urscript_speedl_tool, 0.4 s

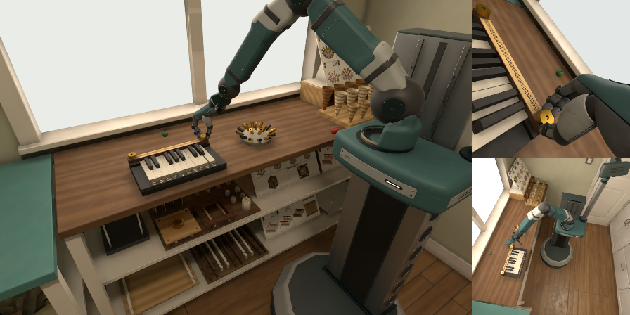R -128 504 954, -2 100 -2, -82 0 57, 17, tips 12 31 123, 24 63 124, 7 63 123. Base. Camera 574, 0 54 84, 100 0 0

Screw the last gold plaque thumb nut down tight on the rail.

speedl(in_tool([0.005, 0.000, 0.002, 0.00, 0.18, 0.25]), a=5)
rq_move(249)
set_thumb([0.000, 0.000, 0.000])
set_index([0.000, 0.000, 0.000])
set_middle([0.000, 0.000, 0.000])
set_base([0.000, 0.000, 0.000])
